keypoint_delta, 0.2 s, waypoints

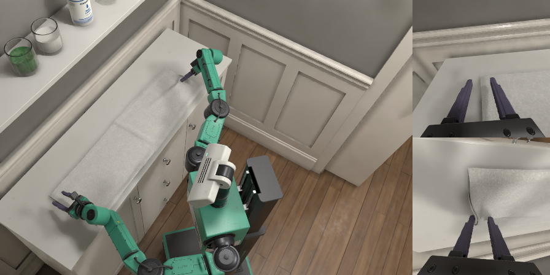R 25 1481 1267, -56 82 10, -49 -23 -84, 30. L -449 1455 586, -77 46 45, 50 0 86, 41. Camera 1517, 8 85 53, 100 -9 0

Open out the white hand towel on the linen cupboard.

R500494502505503505500502497 L501499499500502500500501500
